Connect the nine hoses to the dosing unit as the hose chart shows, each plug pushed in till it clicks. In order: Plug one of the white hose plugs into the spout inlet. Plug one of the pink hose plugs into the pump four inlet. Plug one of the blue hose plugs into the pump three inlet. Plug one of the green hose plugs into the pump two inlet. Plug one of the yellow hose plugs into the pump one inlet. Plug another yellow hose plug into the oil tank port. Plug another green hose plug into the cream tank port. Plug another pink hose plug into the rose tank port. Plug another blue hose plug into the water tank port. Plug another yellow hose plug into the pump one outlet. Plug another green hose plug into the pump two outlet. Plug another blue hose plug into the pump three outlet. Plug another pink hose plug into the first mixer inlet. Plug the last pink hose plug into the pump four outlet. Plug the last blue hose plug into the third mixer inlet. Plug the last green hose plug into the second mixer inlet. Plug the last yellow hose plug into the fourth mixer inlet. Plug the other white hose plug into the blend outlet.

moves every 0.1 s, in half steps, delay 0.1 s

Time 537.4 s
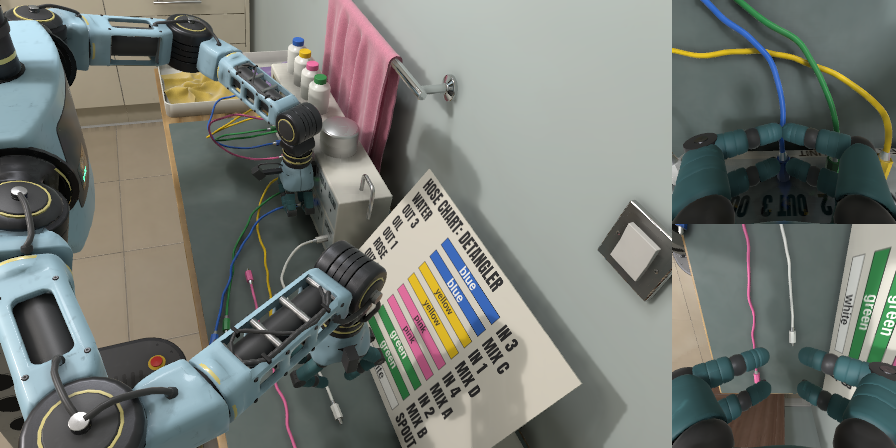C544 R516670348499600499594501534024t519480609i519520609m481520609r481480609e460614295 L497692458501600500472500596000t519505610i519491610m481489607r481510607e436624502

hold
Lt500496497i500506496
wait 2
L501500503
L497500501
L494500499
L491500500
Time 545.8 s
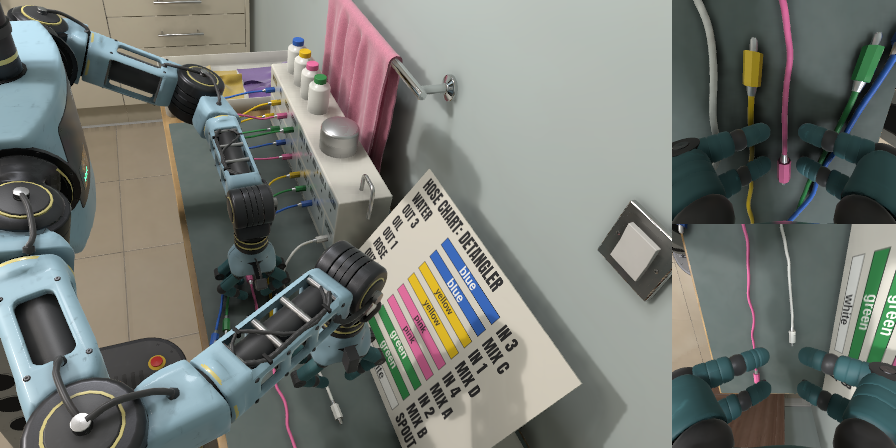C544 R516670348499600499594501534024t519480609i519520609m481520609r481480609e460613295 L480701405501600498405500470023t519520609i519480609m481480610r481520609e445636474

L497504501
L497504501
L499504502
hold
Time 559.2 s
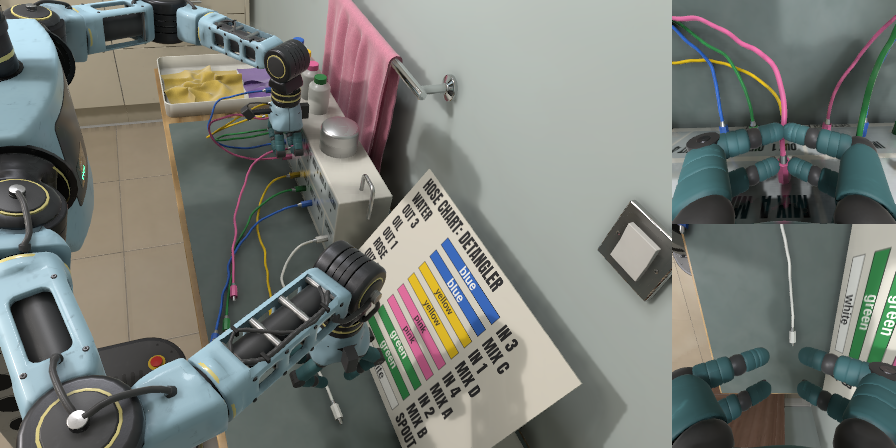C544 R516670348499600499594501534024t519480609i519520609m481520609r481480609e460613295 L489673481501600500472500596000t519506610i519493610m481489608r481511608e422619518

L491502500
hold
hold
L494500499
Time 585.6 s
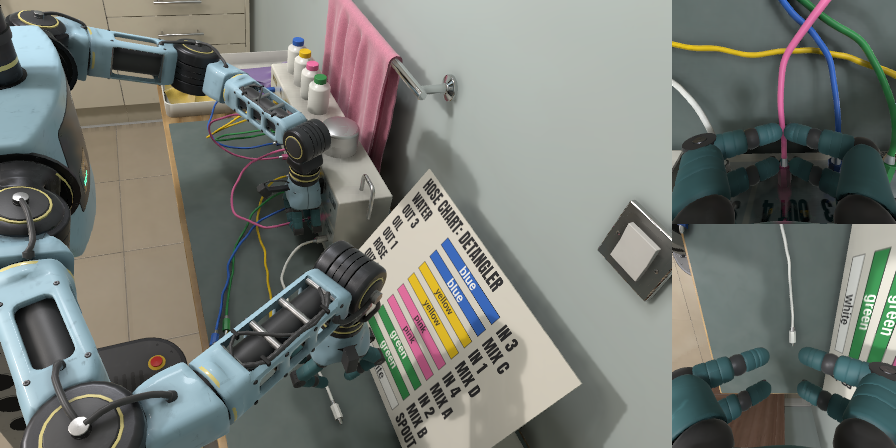C544 R516670348499600499594501534024t519480609i519520609m481520609r481480609e460615295 L501693446500600500471500596000t519507610i519491609m481489608r481512608e441632492

hold
hold
L503498504
L497498501
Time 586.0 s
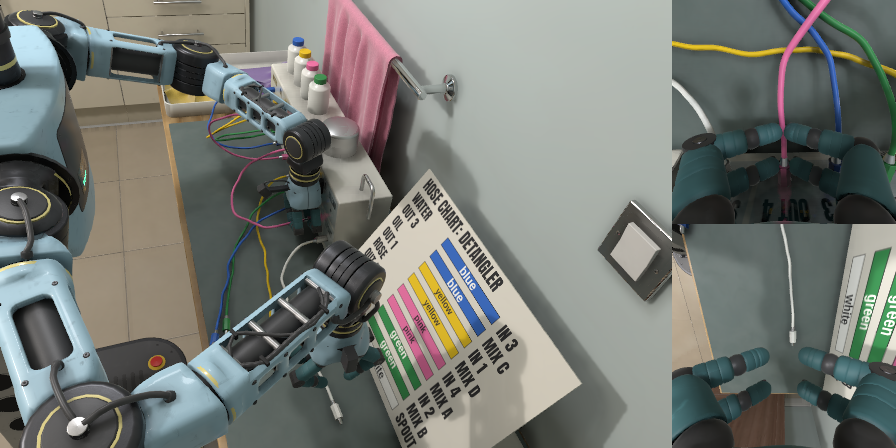C544 R516670348499600499594501534024t519480609i519520609m481520609r481480609e460615295 L501693446500600500471500596000t519507610i519491609m481489608r481512608e441632492

L493498501
L489498499
L489498499
hold
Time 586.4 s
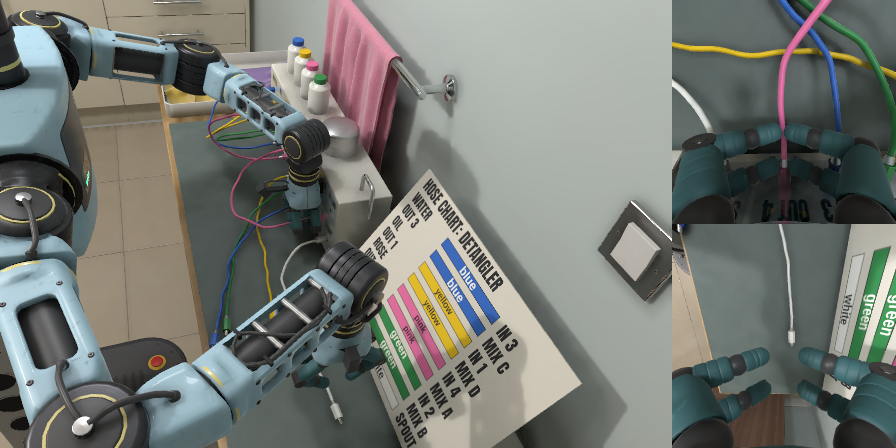C544 R517670348499600499594501534024t519480609i519520609m481520609r481480609e460615295 L501693446500600500471500596000t519507610i519491609m481489608r481512608e441632493

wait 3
Lt500492493i500512490m500511492r500489492
L494498499500500500500t500500496i500504495m500504496r500496496
Lt500509499i500493499m500495500r500504500
Lt500512500i500490500m500492501r500507501
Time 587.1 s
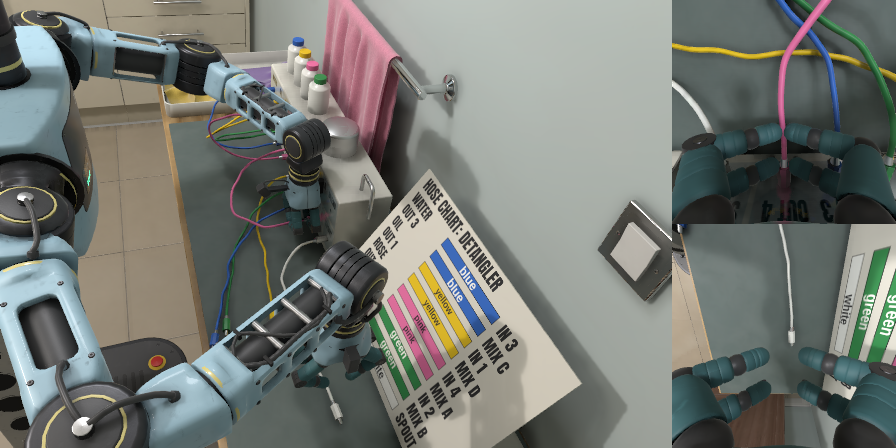C544 R516670348499600499594501534024t519480609i519520609m481520609r481480609e460615294 L500693446500600500471500596001t519508609i519491609m481488608r481513608e441632493

Lt500512501i500488501m500492501r500507501
L497500501t500506501i500493501
Lt500501500i500497500m500498500
Lr500501500
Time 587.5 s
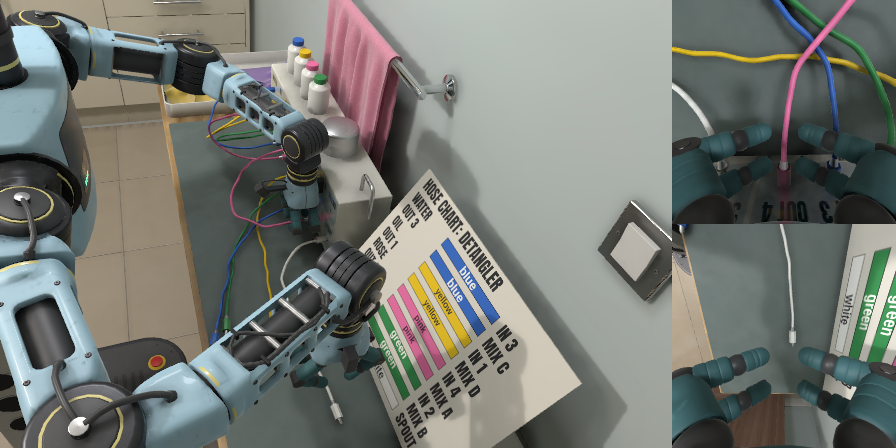C544 R516670348499600499594501534024t519480609i519520609m481520609r481480609e460615295 L500693445500600500471500596024t519520609i519480609m481480609r481519609e441632493

hold
hold
L497488501
L497480501
L496472500
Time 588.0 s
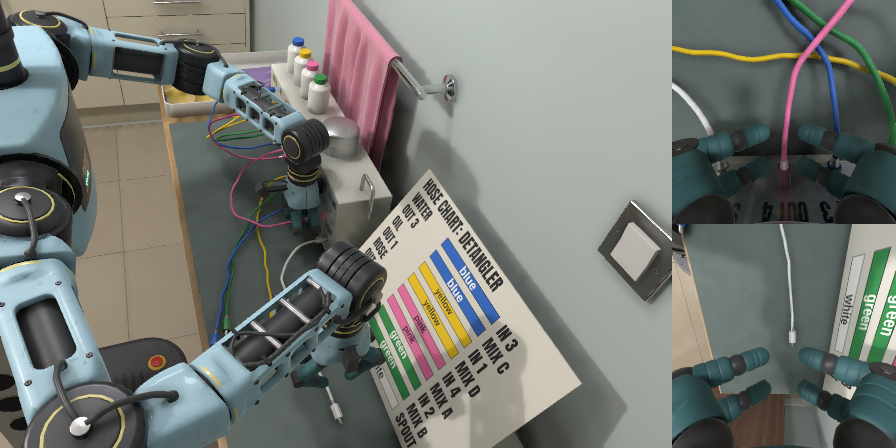C544 R516670348499600499594501534024t519480609i519520609m481520609r481480609e460615295 L500693445500600500471500596023t519520609i519480609m481480609r481520609e441632493

L494470499
L494468499501500498500
L493466501
L494466499
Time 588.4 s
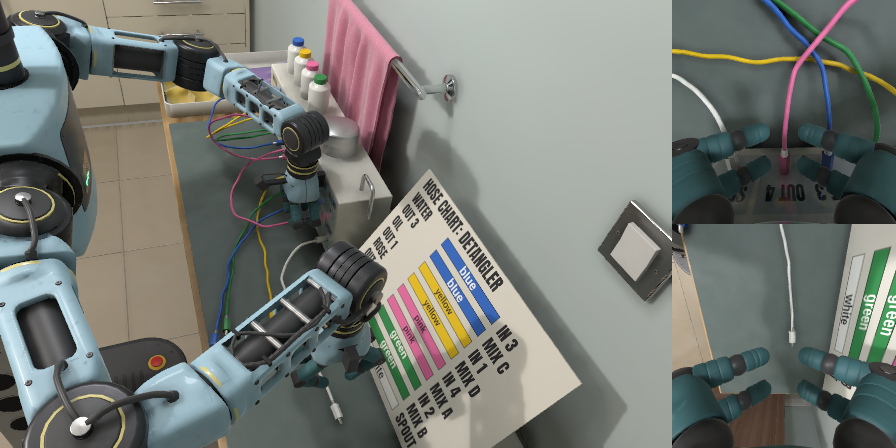C544 R516670348499600499594501534024t519480609i519520609m481520609r481480609e460615295 L499688445500600500471500596023t519520609i519480609m481480609r481520609e441630494

L493468497500504500500
L488470492500508500500
L485470486500514500500
L484466479500520500500
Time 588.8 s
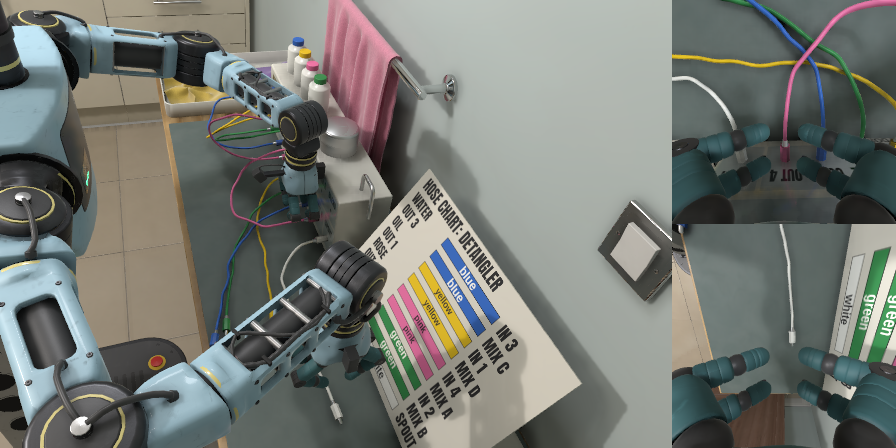C544 R516670348499600499594501534024t519480609i519520609m481520609r481480609e460615295 L499682444501600500473500596023t519520609i519480609m481480609r481520609e441628495

L480466473500526500500
L479468465500532500500
L474472461499536502500
L473480458499538502500
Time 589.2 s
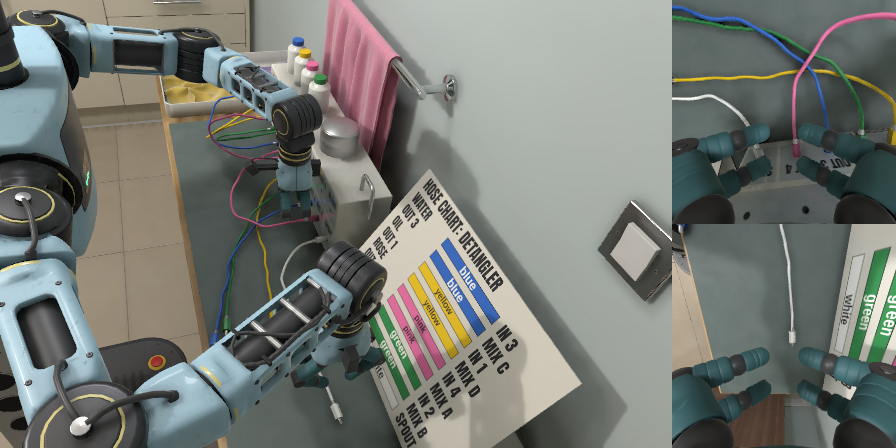C544 R516670348499600499594501534024t519480609i519520609m481520609r481480609e460615295 L496677440501600500487500599023t519520609i519480609m481480609r481520609e442626494

L473486458499538502500
L474494457500538500500e510492483
L474498457500540500500
L471500453500542500500
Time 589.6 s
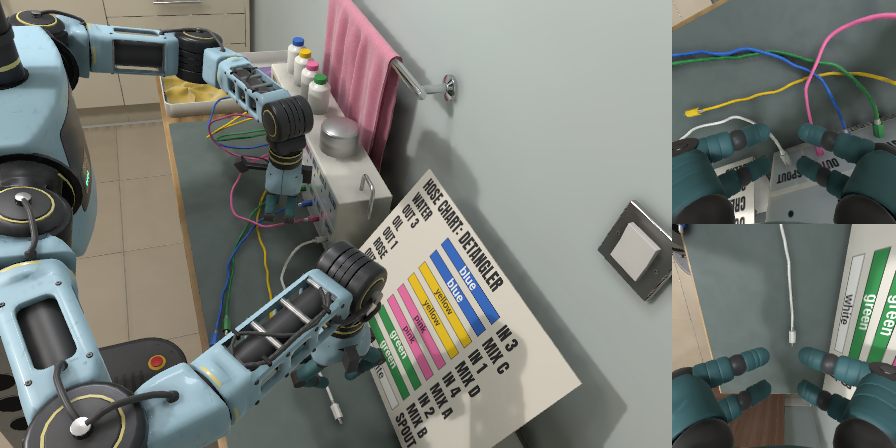C544 R516670348499600499594501534024t519480609i519520609m481520609r481480609e460615295 L492674433500600500509500600023t519520609i519480609m481480609r481520609e443625491

L470502452499544502500
L471504450499544502500
L471504450499546502500
L471504449500546500500
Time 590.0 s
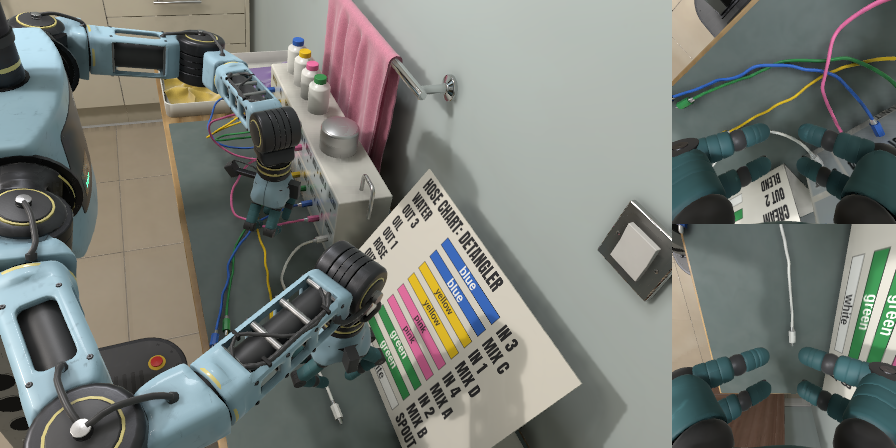C544 R516670348499600499594501534024t519480609i519520609m481520609r481480609e460616295 L487675424500600500534500594023t519520609i519480609m481480609r481520609e445624487

L471504449500546500500
L471504449500546500500
L471506450499546502500
L472506451500544500500
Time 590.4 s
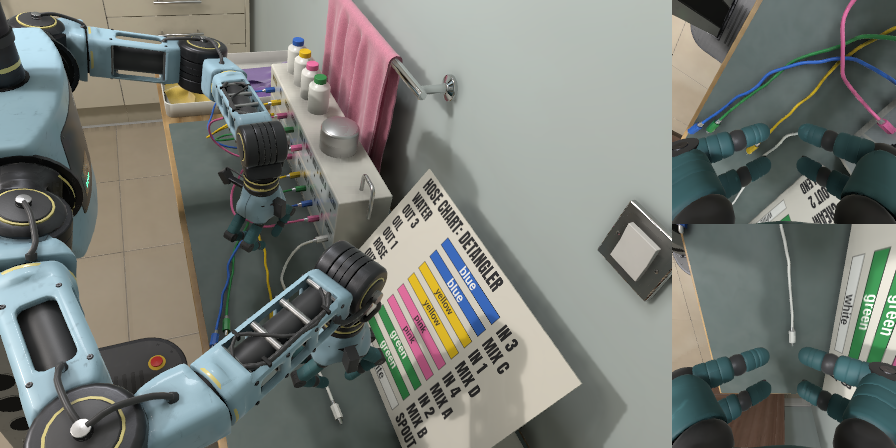C544 R516670348499600499594501534024t519480609i519520609m481520609r481480609e460616295 L483676415500600500559500581023t519520609i519480609m481480609r481520609e447625482

L473506454500542500500
L477508456500540500500
L477512460500538500500
L478518463500536500500
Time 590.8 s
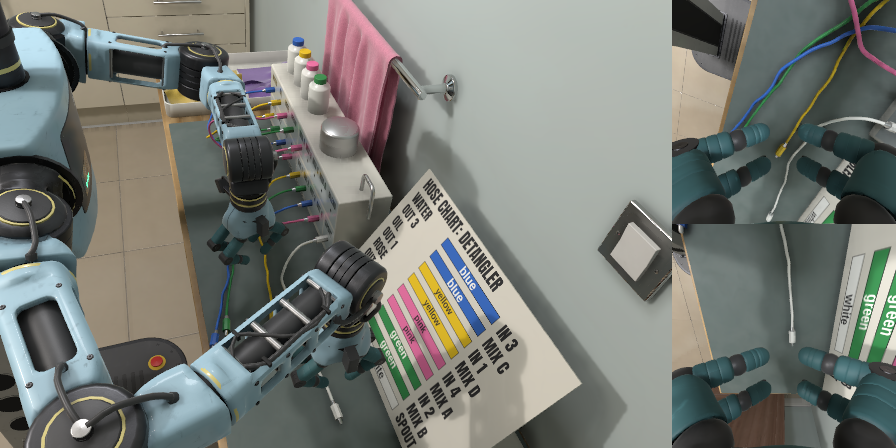C544 R516670348499600499594501534024t519480609i519520609m481520609r481480609e460616295 L479677407499600501577500563023t519520609i519480609m481480609r481520609e448625476

L479520465500534500500
L480522468500530500500
L482524469500528500500
L484524473500526500500e501502474
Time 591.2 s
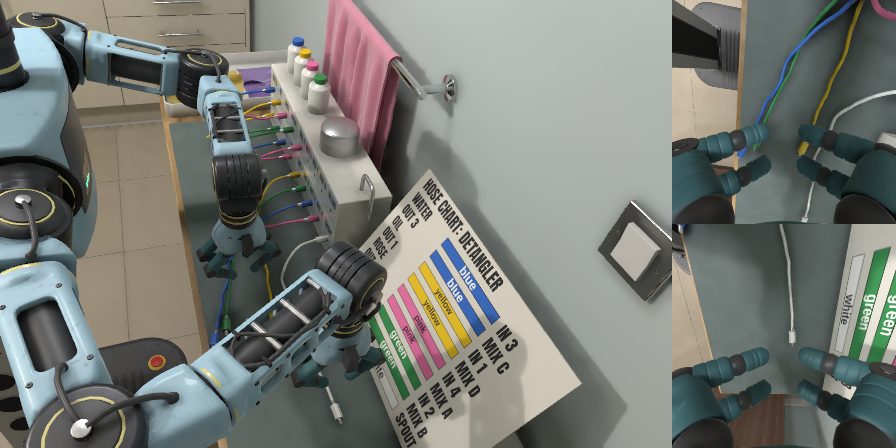C544 R516670348499600499594501534024t519480609i519520609m481520609r481480609e460616295 L476680400499600502589500546023t519520609i519480609m481480609r481520609e449626471

L485522475500526500500
L486520478500524500500
L487520481500520500500
L488520483500518500500
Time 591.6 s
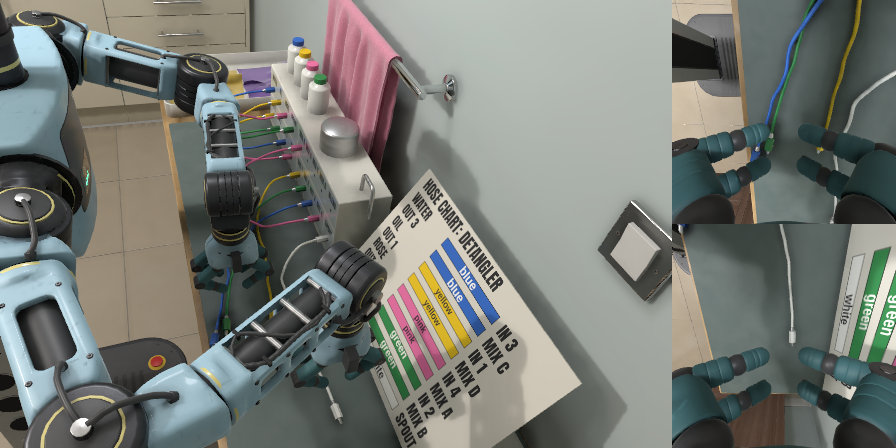C544 R516670348499600499594501534024t519480609i519520609m481520609r481480609e460615295 L473684396499600502595500532023t519520609i519480609m481480609r481520609e449627467

L489518486500516500500
L489516486498516499500
L491516487498514499500
L491516487500514500500
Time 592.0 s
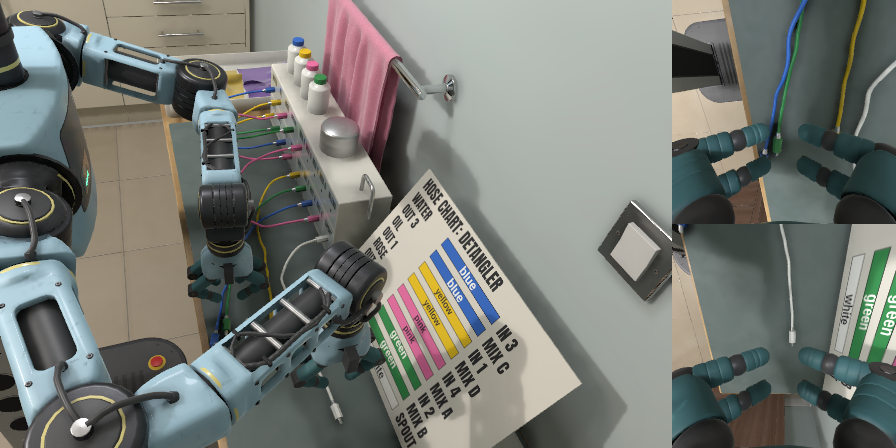C544 R516670348499600499594501534024t519480609i519520609m481520609r481480609e460615295 L472688393499600502598500522023t519520609i519480609m481480609r481520609e449628464

L493514488500512500500
hold
L495504496
hold
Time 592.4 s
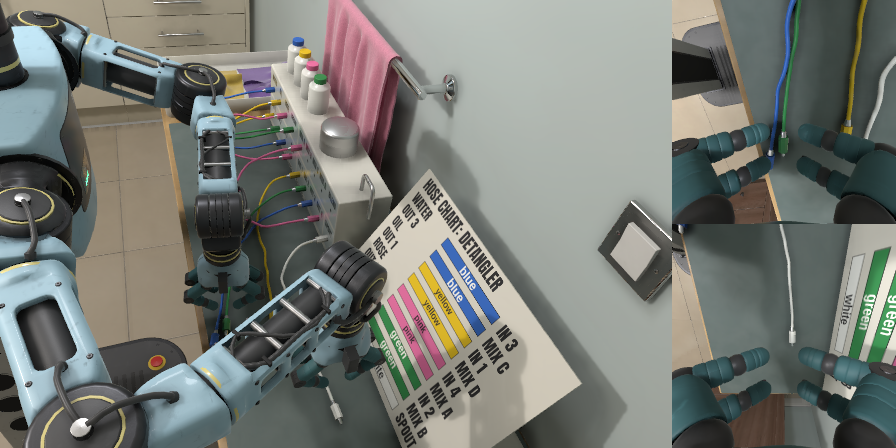C544 R516670348499600499594501534024t519480609i519520609m481520609r481480609e460615295 L471690390499600502599500515023t519520609i519480609m481480609r481520609e449629462

hold
hold
L497500501500502500500t500495500i500505500m500505500r500495500
L497506501
L497510501r500495500
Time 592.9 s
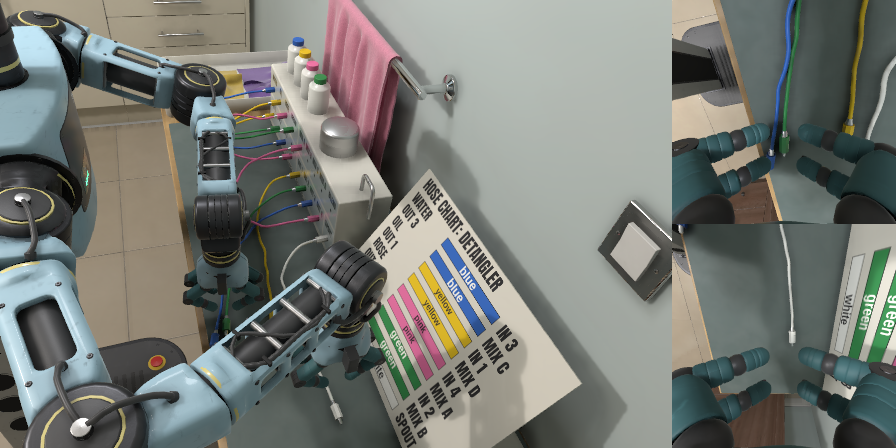C544 R516670348499600499594501534024t519480609i519520609m481520609r481480609e460615295 L471691390499600502599500514022t519519609i519481609m481481609r481519609e449629462

L497514501t500498498i500503498m500504498r500496498
L496514498t500499500i500501500m500501500r500499500
L496514498
L498514499t500500501
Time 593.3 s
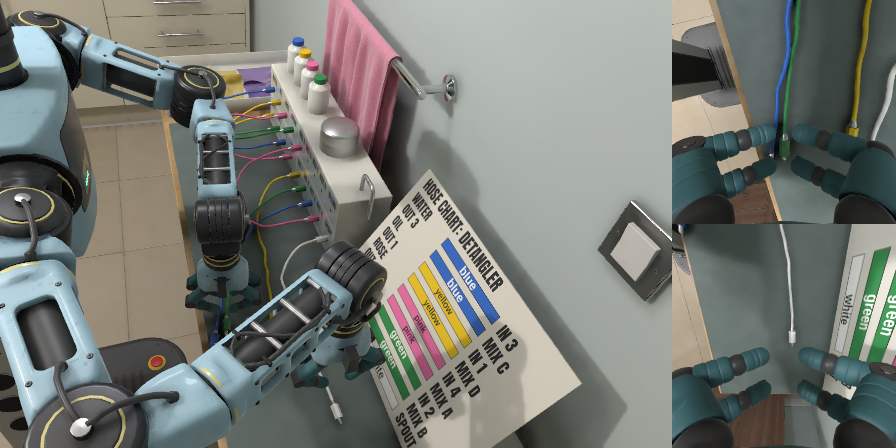C544 R516670348499600499594501534024t519480609i519520609m481520609r481480609e460615295 L471693390499600502599501513013t519514608i519485608m481486608r481514608e448630461

L498514499
L498514499
L497512501
L497512501
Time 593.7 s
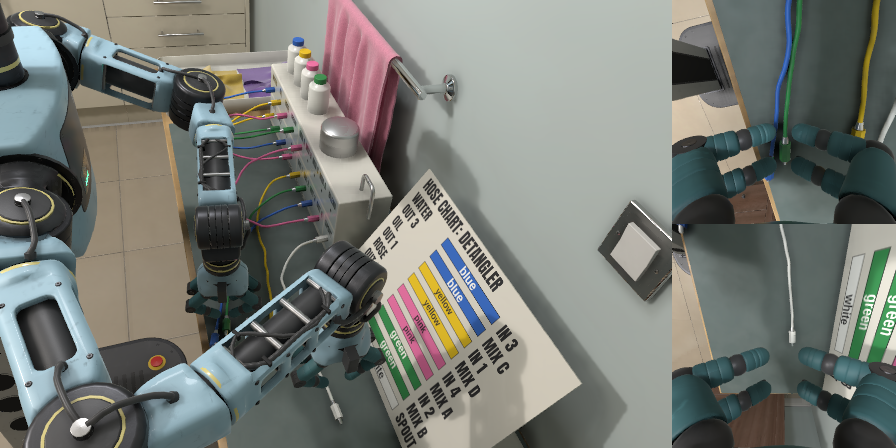C544 R516670348499600499594501534024t519480609i519520609m481520609r481480609e460615295 L471696389499600502599501513013t519514609i519485609m481485609r481515609e448631461

L497512501
L499514502
L499512502
L499512502
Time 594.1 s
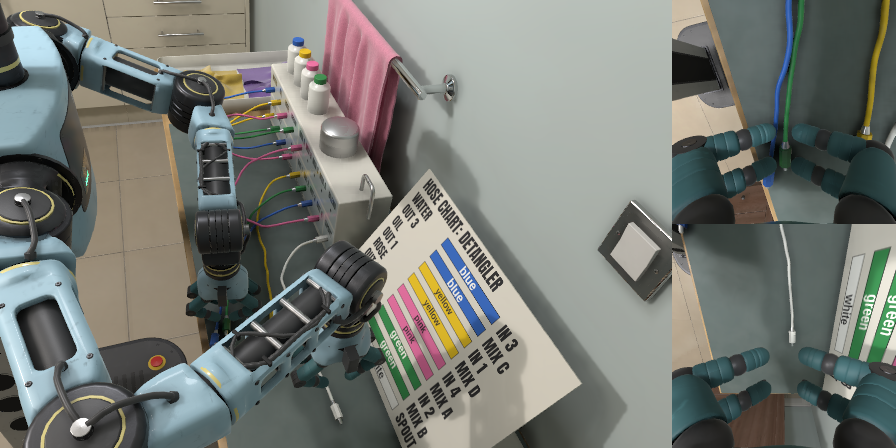C544 R516670348499600499594501534024t519480609i519520609m481520609r481480609e460615295 L471698389499600502599501513013t519514609i519485609m481485609r481515609e448632460

L497508501
L498506499
hold
hold
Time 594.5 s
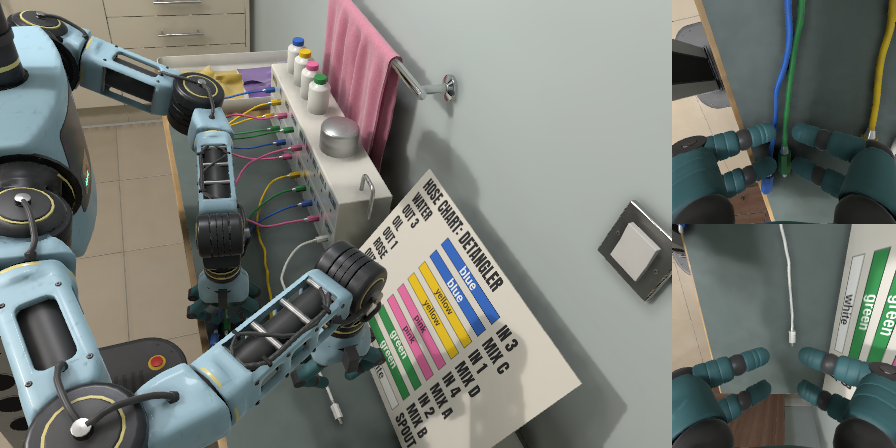C544 R516670348499600499594501534024t519480609i519520609m481520609r481480609e460615295 L471700389499600502599501513013t519514609i519485609m481485609r481515609e447633460

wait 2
L501500503
L503500504
L507502503499498497500
L509500504499496497500
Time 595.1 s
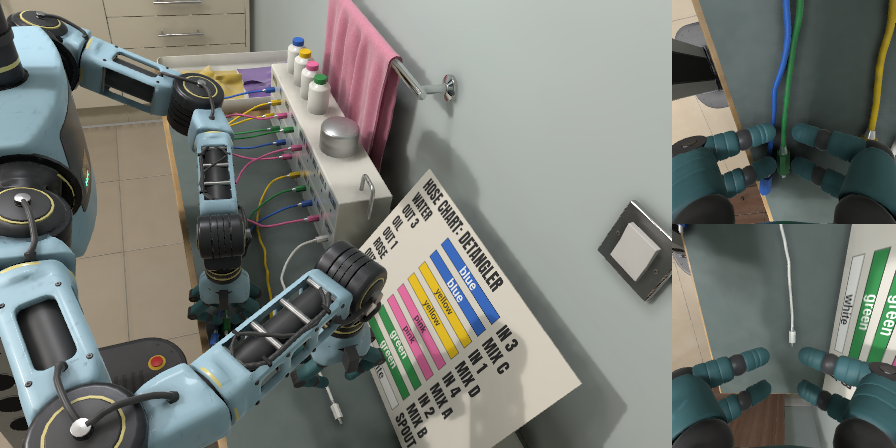C544 R516670348499600499594501534024t519480609i519520609m481520609r481480609e460615295 L471700389499600502599501513013t519514609i519485609m481485609r481515609e447633460

L511500505500494500500
L511500505500494500500
L512500503500494500500
L513500504500494500500
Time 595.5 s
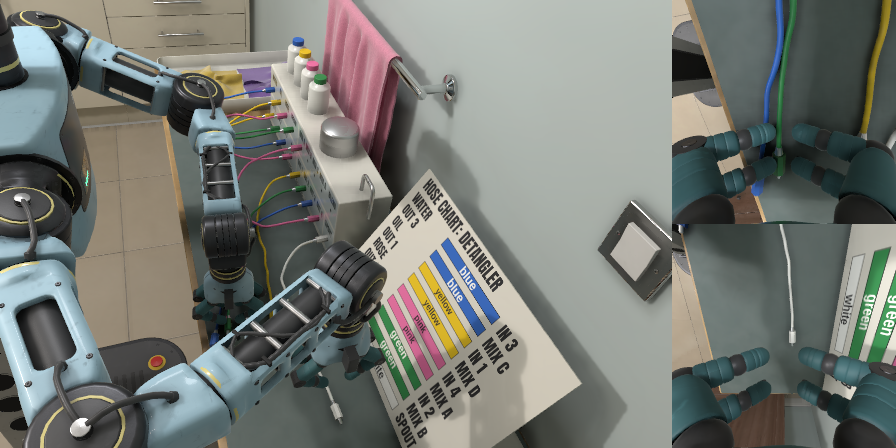C544 R516670348499600499594501534024t519480609i519520609m481520609r481480609e460615295 L473700390499600502599500516013t519514609i519485609m481485609r481515609e447633460

L497500501500500500500
Lm500501501
hold
hold
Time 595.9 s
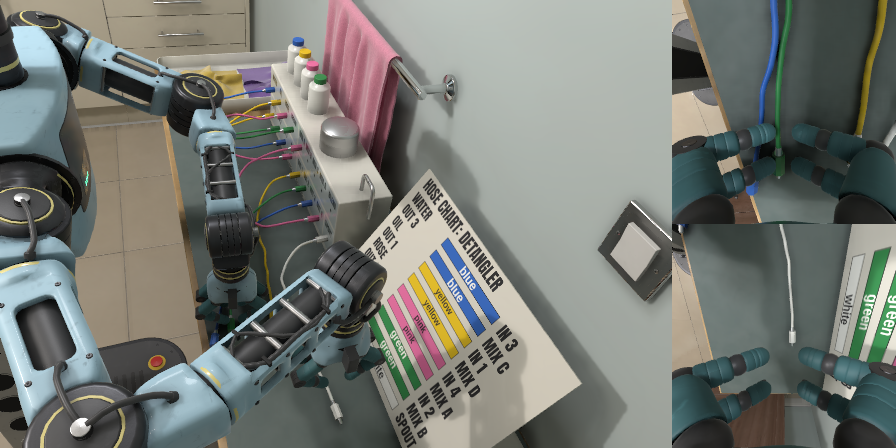C544 R516670348499600499594501534024t519480609i519520609m481520609r481480609e460615295 L474700390499600502599500517013t519514609i519485609m481485609r481515609e447634460

hold
hold
hold
hold
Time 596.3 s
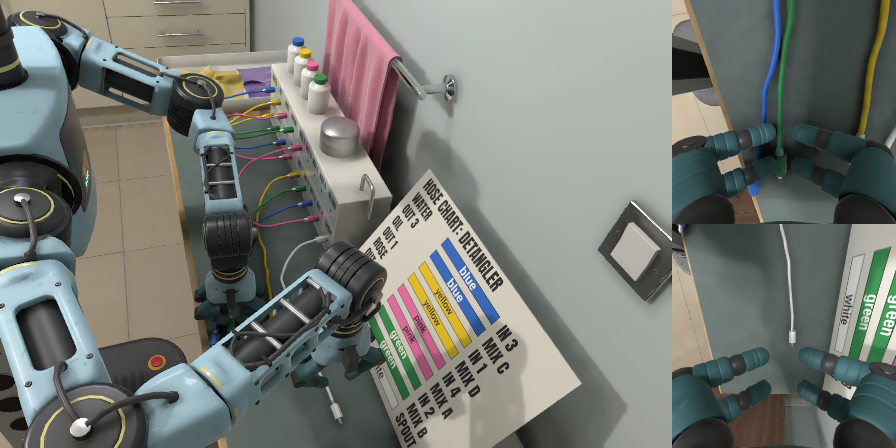C544 R516670348499600499594501534024t519480609i519520609m481520609r481480609e460615295 L474700390499600502599500517013t519514609i519485609m481485609r481515609e447634460

L497502501
L499504502
L501506503500498500500
L505506503500496500500
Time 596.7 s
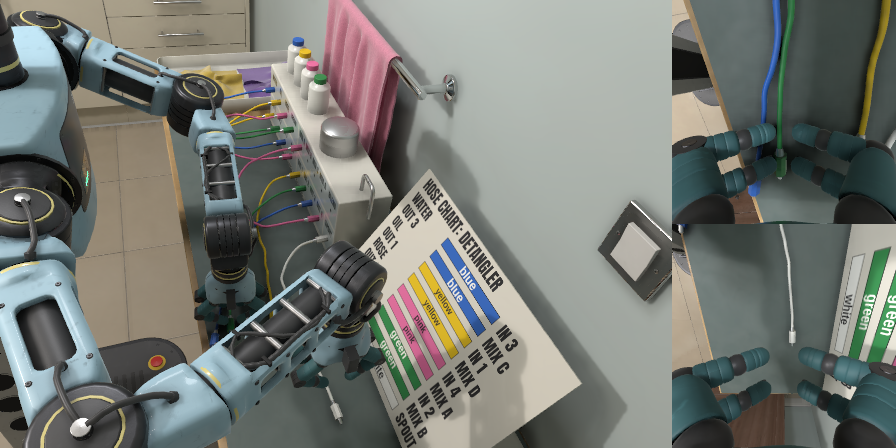C544 R516670348499600499594501534024t519480609i519520609m481520609r481480609e460615295 L474701390499600502599500517013t519514609i519485609m481485609r481515609e447634460

L509506504
L511504505501496498500
L497500501500500500500
L490498497500500500500
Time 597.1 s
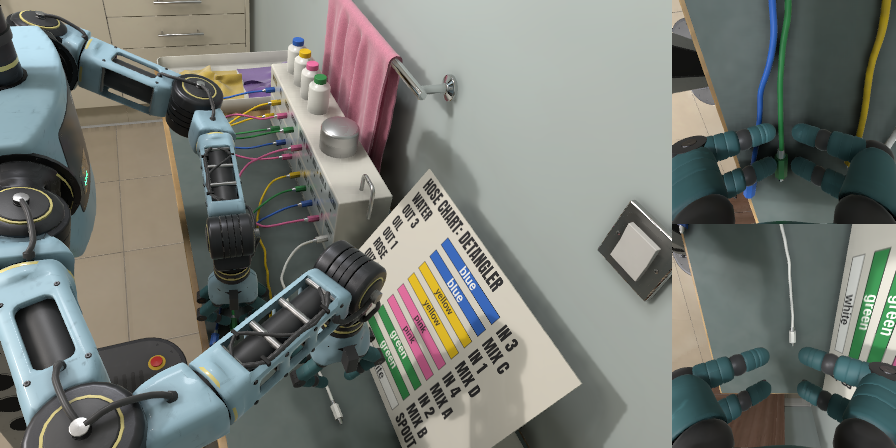C544 R516670348499600499594501534024t519480609i519520609m481520609r481480609e460615295 L475701390499600502598500519013t519514609i519485609m481485609r481515609e447634460

hold
hold
hold
hold
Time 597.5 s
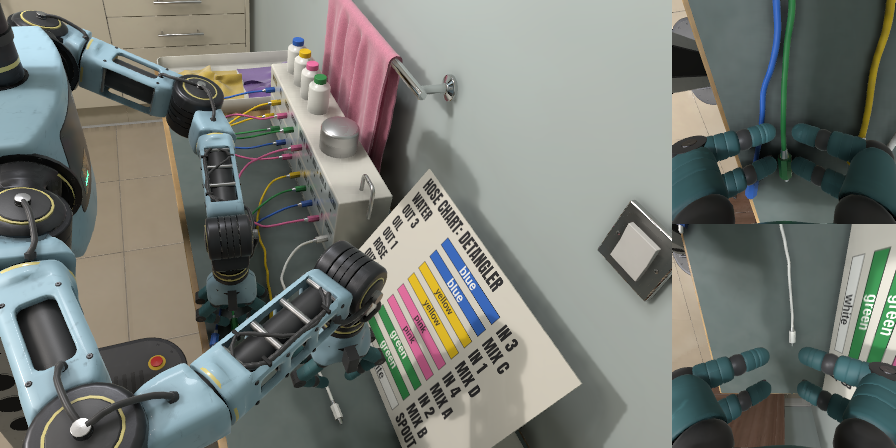C544 R516670348499600499594501534024t519480609i519520609m481520609r481480609e460615295 L474701390499600502598500519013t519514609i519485609m481486609r481515609e447634460

L499502502t500495500i500505500m500505499r500495500
L499502502501498498500
L499502502t500495500m500505500r500495500
Lt500495500i500505500m500499500r500501500
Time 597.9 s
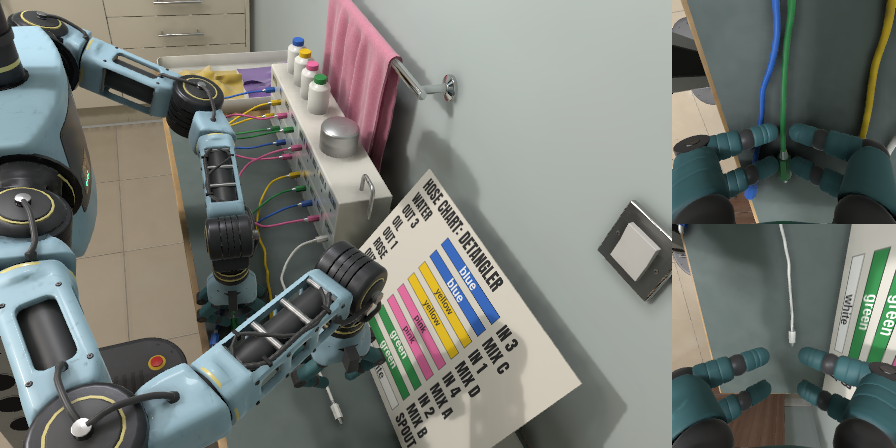C544 R516670348499600499594501534024t519480609i519520609m481520609r481480609e460615295 L474702390499600502598500519007t519511609i519488609m481488609r481513609e447634460

L497502501500500500500t500495500i500505500
Lt500496500i500505500r500501499
Lt500495500i500505500
Lt500494500i500505500
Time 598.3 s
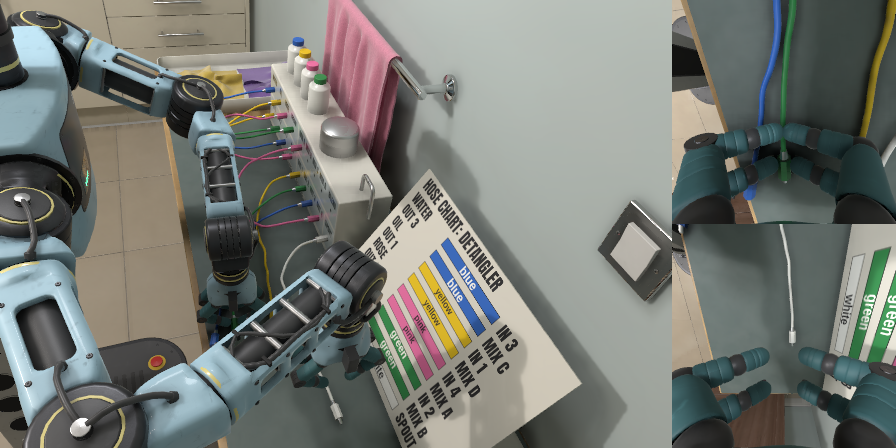C544 R516670348499600499594501534024t519480609i519520609m481520609r481480609e460615295 L474702390500600502598500519000t519506610i519492610m481487609r481514609e447634460

Lt500497499i500502499
Lt500497496i500505496m500504498r500496498
Lt500496496i500506495m500505498r500495498
Lt500496496
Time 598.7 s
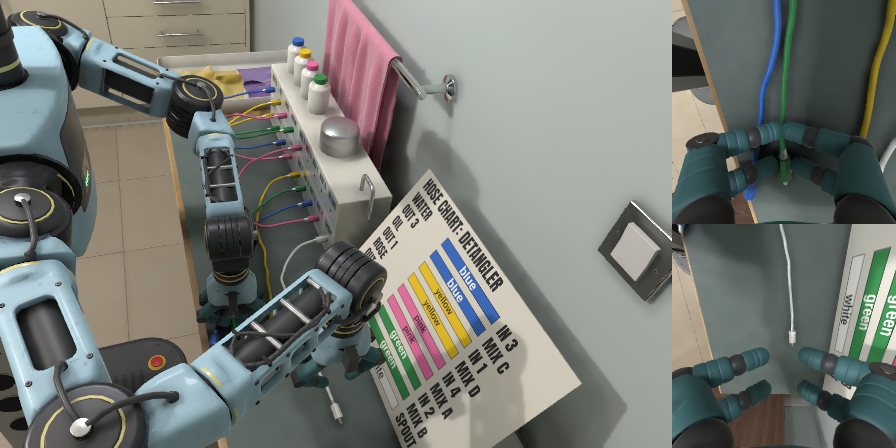C544 R516670348499600499594501534024t519480609i519520609m481520609r481480609e460615295 L474702390499600502598500519000t519505611i519492611m481487609r481514609e447634459

hold
hold
L499496502
L500492504
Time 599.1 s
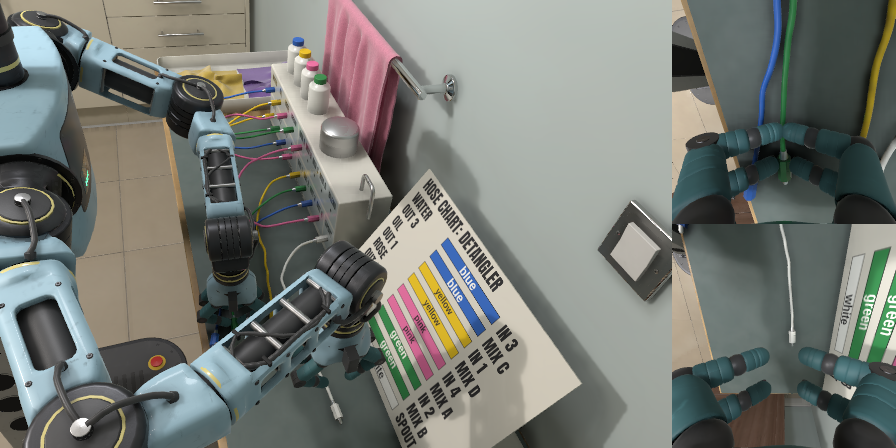C544 R516670348499600499594501534024t519480609i519520609m481520609r481480609e460615295 L474702390500600502598500519000t519505611i519492610m481488609r481513609e447634459

L505490504500498500500
L511490505500496500500
L517492506500494500500
L520496505500492500500
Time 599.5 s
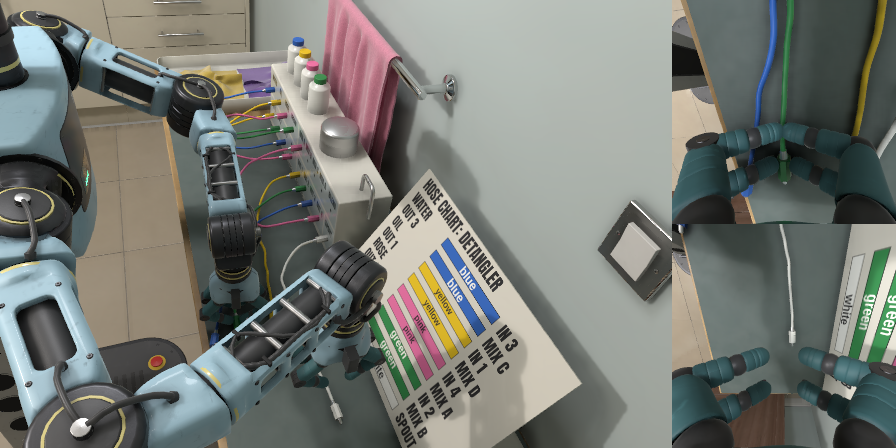C544 R516670348499600499594501534024t519480609i519520609m481520609r481480609e460615295 L476700391499600502598500521000t519505611i519492610m481488609r481513609e447634460

L520500505500492500500
L518504504498492499500
L512506503
L505506503
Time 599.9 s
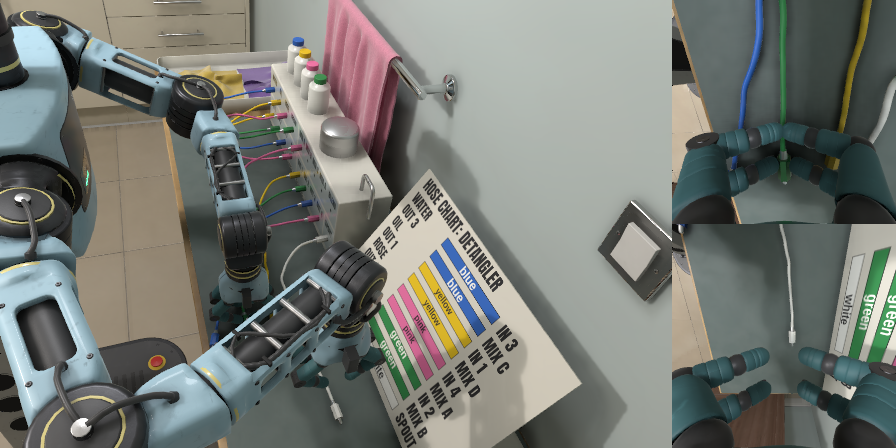C544 R516670348499600499594501534024t519480609i519520609m481520609r481480609e460615295 L479701391499600502597501525000t519505611i519492610m481488609r481513609e447634459

L501504503
L498502504501500498500
hold
hold
